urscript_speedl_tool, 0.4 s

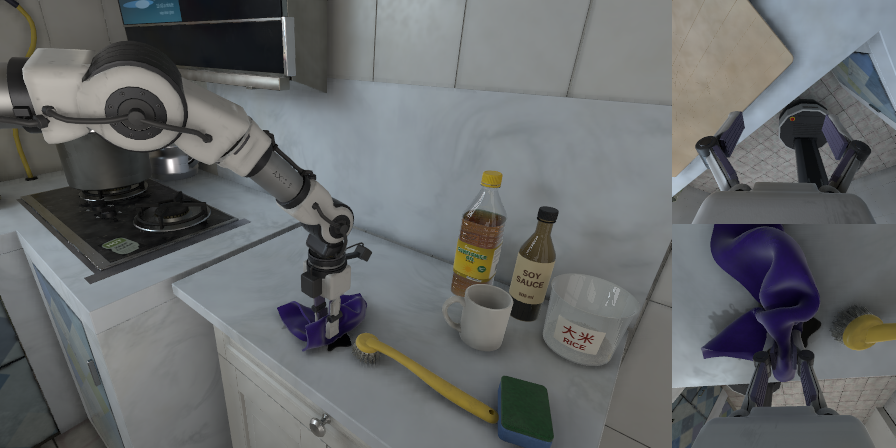R -13 472 564, 0 100 0, 72 0 -70, 15. L -1103 309 866, 0 100 0, 100 0 7, 96. Camera 497, 0 42 91, 100 -1 0

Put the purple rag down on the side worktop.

speedl(in_tool([-0.004, 0.032, 0.001, 0.00, 0.00, 0.00]), a=5) # right
rq_move(233) # right
speedl(in_tool([0.000, 0.000, 0.000, 0.00, 0.00, 0.00]), a=5) # left
rq_move(0) # left
